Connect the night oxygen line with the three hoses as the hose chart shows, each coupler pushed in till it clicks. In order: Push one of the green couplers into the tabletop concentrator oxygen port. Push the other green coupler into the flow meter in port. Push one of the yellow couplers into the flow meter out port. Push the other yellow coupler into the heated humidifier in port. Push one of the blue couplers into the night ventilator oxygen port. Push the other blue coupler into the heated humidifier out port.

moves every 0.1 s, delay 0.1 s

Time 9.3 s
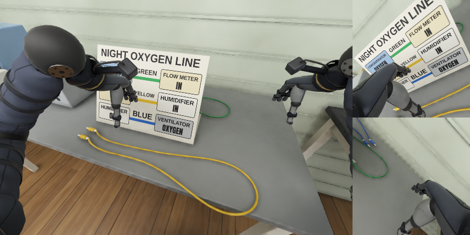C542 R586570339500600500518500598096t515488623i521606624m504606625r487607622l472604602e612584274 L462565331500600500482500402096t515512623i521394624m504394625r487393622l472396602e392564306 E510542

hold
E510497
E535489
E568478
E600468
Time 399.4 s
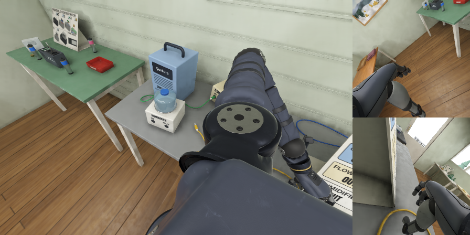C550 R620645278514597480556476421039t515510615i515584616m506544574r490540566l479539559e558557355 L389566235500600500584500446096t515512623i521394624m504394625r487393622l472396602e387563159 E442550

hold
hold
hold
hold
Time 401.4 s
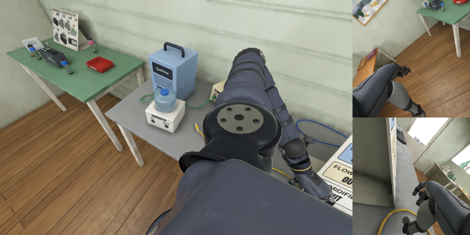C550 R620645278514597480556476421039t515510615i515584616m506544574r490540566l479539559e558557355 L389566235500600500584500446096t515512623i521394624m504394625r487393622l472396602e387563159 E442550

hold
hold
hold
hold
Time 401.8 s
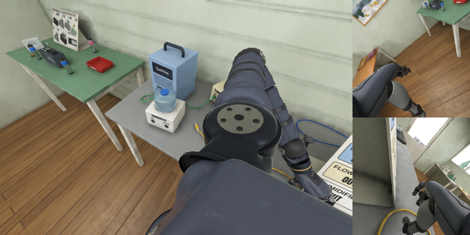C550 R620645278514597480556476421039t515510615i515584616m506544574r490540566l479539559e558557355 L389566235500600500584500446096t515512623i521394624m504394625r487393622l472396602e387563159 E442550

hold
hold
hold
hold
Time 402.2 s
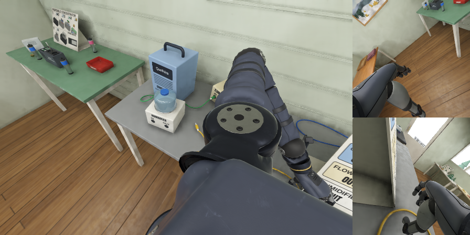C550 R620645278514597480556476421039t515510615i515584616m506544574r490540566l479539559e558557355 L389566235500600500584500446096t515512623i521394624m504394625r487393622l472396602e387563159 E442550

hold
hold
L500499500
R500496499e500497500 L500496500e500497501
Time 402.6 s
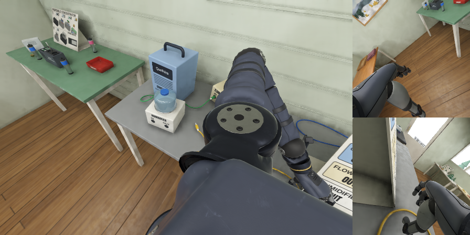C550 R620645278514597480556476421039t515510615i515584616m506544574r490540566l479539559e558557355 L389566235500600500584500446096t515512623i521394624m504394625r487393622l472396602e387563159 E442550

R500491499e500491500 L500492500e500492500
R500487500e500486500 L500487500e500486499
R500482500e500482500 L500482499e500482500
R500477500e500477500 L500477500e499480502
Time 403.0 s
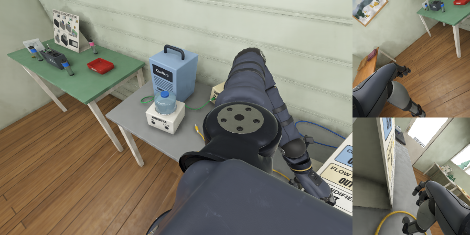C550 R620645278514597480556476421039t515509615i515584616m506544574r490540566l479539559e558558355 L389565235500600500584500446096t515512623i521394624m504394625r487393622l472396602e387564159 E442550

R500474500e500474500 L500474500e499477503
R500475500e500475500 L500475500e499476501
R500478500e500478500 L500478500e500478500
R500480500e500480500 L500480499e500479499
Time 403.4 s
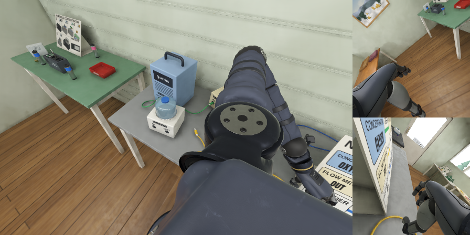C550 R620643278514597480556476421039t515509615i515584616m506544574r490540566l479539559e558557355 L389564235500600500584500446096t515512623i521394624m504394625r487393622l472396602e386563160 E442550

R501482500e500482500 L500483499e500483499
R500484500e500484500 L500484500e500484500
R500483500e500483500 L500483500e500483501
R500483500e500483500 L500483500e500483500
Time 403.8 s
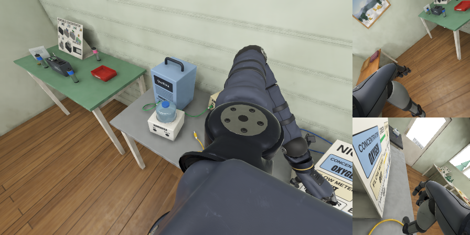C550 R620643278514597480556476421039t515509615i515584616m506544574r490540566l479539559e558556356 L389564235500600500584500446096t515512623i521394624m504394625r487393622l472396602e386563160 E442550

R500483500e500483500 L501483500e500484500
R500482500e500482500 L501483500e500482500
R500484500e500483500 L500484500e500483499
R500484500e500484500 L499484500e500484500
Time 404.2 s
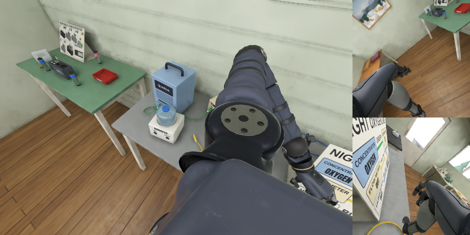C550 R620643278514597480556476421039t515509615i515584616m506544574r490540566l479539559e558556356 L389564235500600500584500446096t515512623i521394624m504394625r487393622l472396602e386563160 E442550

R500484500e500484500 L500484500e500485500
R499484500e500484500 L500484500e501484500
R500480500e500481500 L500481500e500480499
R501481500e500481500 L500481500e500481500
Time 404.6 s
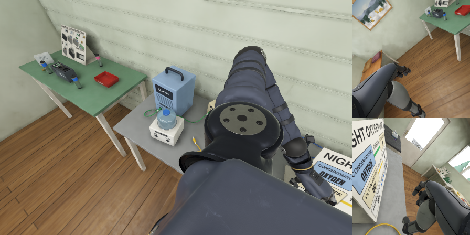C550 R620643278514597480556476421039t515509615i515584616m506544574r490540566l479539559e558556355 L389564235500600500584500446096t515512623i521394624m504394625r487393622l472396602e386562160 E442550

R500482499e500481500 L500480499e500481500
R500480500e500480500 L500480500e500480500
R500480500e500480500 L500480500e500480500
R500481500e500481500 L500481500e500481500
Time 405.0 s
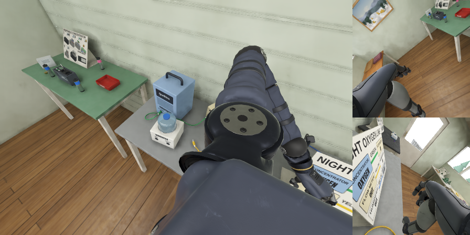C550 R620643278514597480556476421039t515509615i515584616m506544574r490540566l479539559e558557356 L389564235500600500584500446096t515512623i521394624m504394625r487393622l472396602e386563160 E442550

R500482500e500482500 L500482500e501482499
R500485500e500484499 L500486500e502483497
R500490500 L500490500
Re500495500 Le501494499
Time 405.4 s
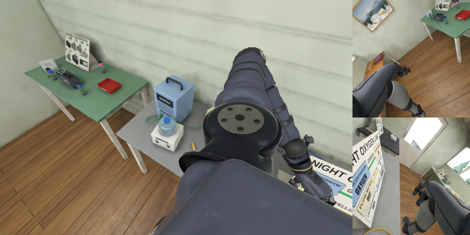C550 R620645278514597480556476421039t515509615i515584616m506544574r490540566l479539559e558558355 L389566235500600500584500446096t515512623i521394624m504394625r487393622l472396602e387564160 E442550

R500499500
L500499500
hold
hold
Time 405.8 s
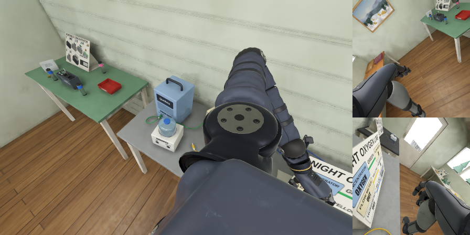C550 R620645278514597480556476421039t515509615i515584616m506544574r490540566l479539559e558557355 L389566235500600500584500446096t515512623i521394624m504394625r487393622l472396602e387563159 E442550

hold
B507500500
B521500500
B536500500
B547500500
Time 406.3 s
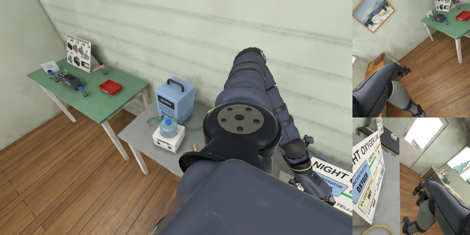C550 R619646279514597481556476421039t515509615i515584616m506544574r490540566l479539559e557557356 L389565235499600501584501446096t515512623i521394624m504394625r487393622l472396602e386563160 E442550

B552500499
B550500499
B542500500
B528500500
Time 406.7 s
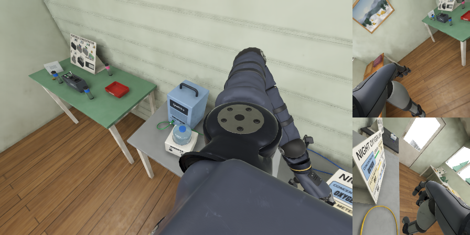C550 R621644278515597480556475421039t515509615i515584616m506544574r490540566l479539559e562557353 L390566235501600500584499446096t515512623i521394624m504394625r487393622l472396602e391563157 E442550

B512500500
hold
hold
hold
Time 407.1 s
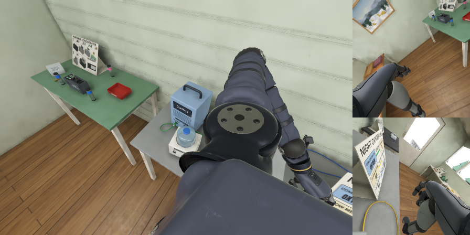C550 R620645278514597480556475421039t515509615i515584616m506544574r490540566l479539559e557557355 L389566235500600500584500446096t515512623i521394624m504394625r487393622l472396602e387563159 E442550

hold
hold
R500499501
R505497502501498499500
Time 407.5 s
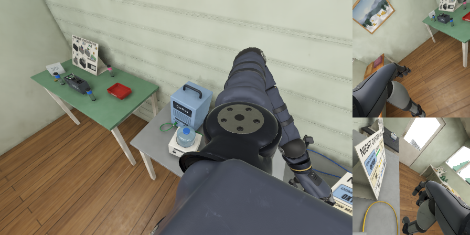C550 R620645278514597480556475421039t515509615i515584616m506544574r490540566l479539559e559557355 L389566235500600500584500446096t515512623i521394624m504394625r487393622l472396602e388563159 E442550

R512493506501495497500
R517487513502492495500
R520481521503489493500
R523477527503486492500e472519506
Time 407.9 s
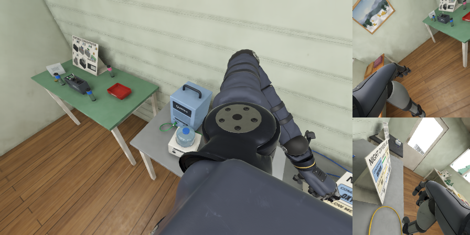C550 R626641283521596484562474426039t515509615i515584616m506544574r490540566l479539559e554559357 L389566235500600500584500446096t515512623i521394624m504394625r487393622l472396602e386563160 E442550

R524474533502483492500
R522473537502480492500e465533501
R518474540502477494500e462543496
R511477541500476496500e464548490
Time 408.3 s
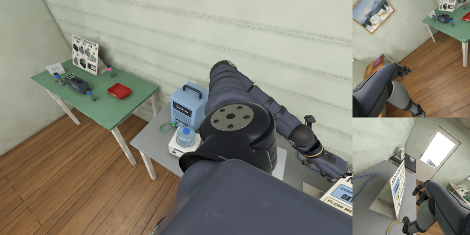C550 R635631296534594493574469441039t515509615i515584616m506544574r490540566l479539559e541569358 L389566235500600500584500446096t515512623i521394624m504394625r487393622l472396602e387563159 E442550

R503482541498476497500e467551483
R496489538497476499500e471554476
R491495533495477502500e477553469
R487502525493479505500e483551463
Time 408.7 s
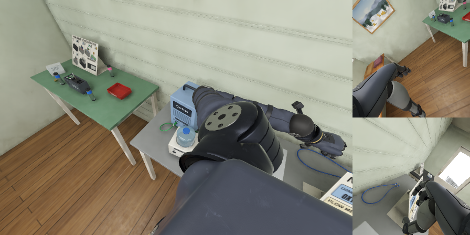C550 R637623315537593505591465476039t515509615i515584616m506544574r490540566l479539559e527590352 L389566235500600500584500446096t515512623i521394624m504394625r487393622l472396602e387563159 E442550

R484508516491481506500e488547460
R482511509491483507500e492541460
R482512503491487507500e496534461
R485512498491490507500e499527465
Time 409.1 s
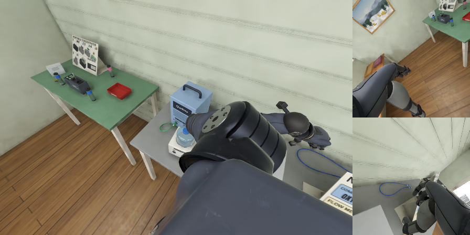C550 R629626322527596500596473506039t515509615i515584616m506544574r490540566l479539559e520611335 L389566235500600500584500446096t515512623i521394624m504394625r487393622l472396602e387563159 E442550

R488511495493492506500e501520471
R491508496495495505500e501514479
R494505497497497503500
hold
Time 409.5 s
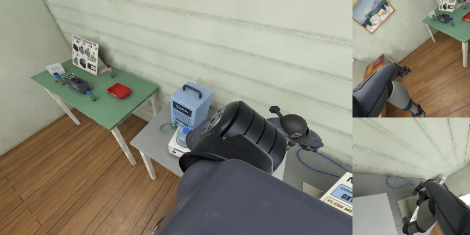C550 R624631320519598493597482518039t515509615i515584616m506544574r490540566l479539559e520620322 L389566235500600500584500446096t515512623i521394624m504394625r487393622l472396602e387563159 E442550

hold
hold
R500500500499500500500
R501499501498499500500
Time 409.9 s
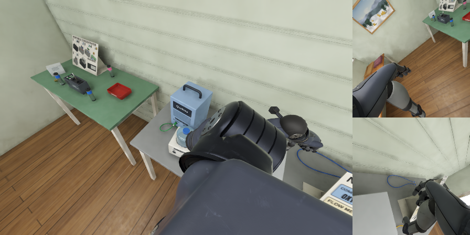C550 R624631320519598492597483518039t515509615i515584616m506544574r490540566l479539559e520621321 L389566235500600500584500446096t515512623i521394624m504394625r487393622l472396602e387563159 E442550

R502497503496497499500
R503495506492495498500e506505493
R504492509487492498500
R504490511483490497500
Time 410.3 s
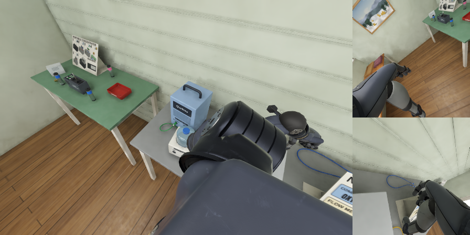C550 R625629321521596484595483526039t515509615i515584616m506544574r490540566l479539559e521622320 L389566235500600500584500446096t515512623i521394624m504394625r487393622l472396602e387563159 E442550

R504488513480488496500e511505488
R503486515476486496500
R502483516472485495500e517507483
R501481516469485493500
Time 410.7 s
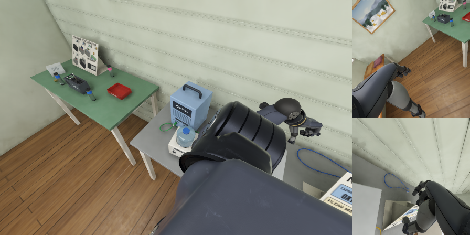C550 R627623326532585459587491548039t515509615i515584616m506544574r490540566l479539559e526624315 L389566235500600500584500446096t515512623i521394624m504394625r487393622l472396602e387563159 E442550

R499480517465486491500e519507479
R495479517462486490500e521506477
R492478517459487488500e522505476
R488478517458488486500e523504476
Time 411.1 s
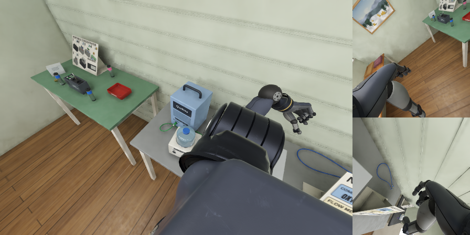C550 R627614332551554433576508564039t515509615i515584616m506544574r490540566l479539559e535627306 L389566235500600500584500446096t515512623i521394624m504394625r487393622l472396602e387563159 E442550

R483479519458490484500e524502475
R477483521461490483500e524500475
R473492525467489484500e523498475
R470504527475487487500e523497476
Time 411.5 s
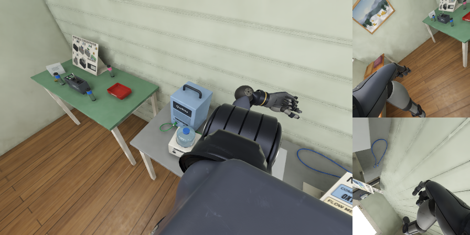C550 R618602342570487430570534563039t515509615i515584616m506544574r490540566l479539559e545628295 L389566235500600500584500446096t515512623i521394624m504394625r487393622l472396602e387563159 E442550

R467515526480485490500e522496477
R467524522483484493500e521495478
R468530515485484495500e520493479
R470533508486485496500e519493480
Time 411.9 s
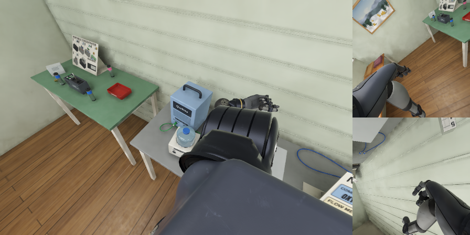C550 R605608353579458456561544566039t515509615i515584616m506544574r490540566l479539559e554626285 L389566235500600500584500446096t515512623i521394624m504394625r487393622l472396602e387563159 E442550

R473535501487487497500e517492481
R476536496488488498500e516492483
R479535492488489499500e514492484
R483532488489491500500e512493486
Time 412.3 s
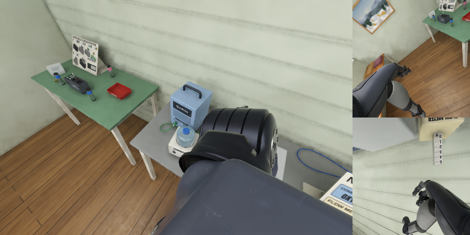C550 R594621355583448479551554567039t515509615i515584616m506544574r490540566l479539559e562623276 L389566235500600500584500446096t515512623i521394624m504394625r487393622l472396602e387563159 E442550

R486528487491493500500e511493488
R489524487492494500500e509494490
R492519488493495500500
R495513490495497500500e505496494
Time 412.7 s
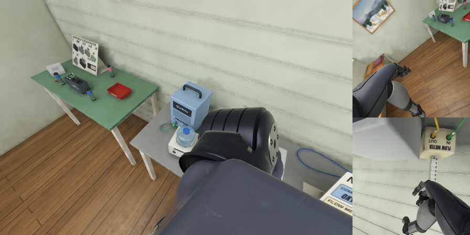C550 R587635349584445499543564563039t515509615i515584616m506544574r490540566l479539559e567620271 L389566235500600500584500446096t515512623i521394624m504394625r487393622l472396602e387563159 E442550

R496508494
R498504498499499501500
hold
R500500500500500500500
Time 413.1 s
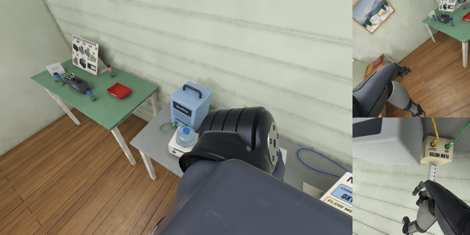C550 R586638347584446503541567562039t515509615i515584616m506544574r490540566l479539559e568619268 L389566235500600500584500446096t515512623i521394624m504394625r487393622l472396602e387563159 E442550

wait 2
R500499501
R499499504497499500500e504498505
R496500510494497501500
R493500516490495501500e510495514
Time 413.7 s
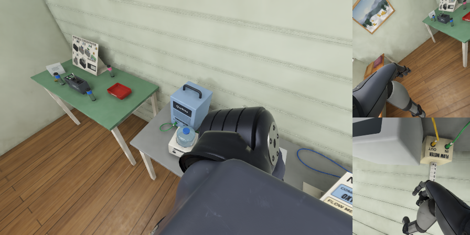C550 R585638348584446504541568561039t515509615i515584616m506544574r490540566l479539559e569619269 L389566235500600500584500446096t515512623i521394624m504394625r487393622l472396602e387563159 E442550

R489500521485493501500e515492521
R486500525481491500500e517490525
R482502527477489499500e518487529
R477503528472486498500e519483534
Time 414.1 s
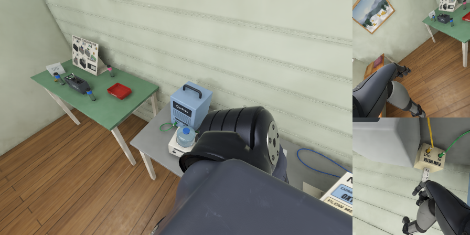C550 R581638358583450524534580549039t515509615i515584616m506544574r490540566l479539559e574616277 L389566235500600500584500446096t515512623i521394624m504394625r487393622l472396602e387563159 E442550

R473504527468483495500e519480537
R470506524465480492500e518477540
R468508520463478489500e516473543
R468510515462476487500e513470545
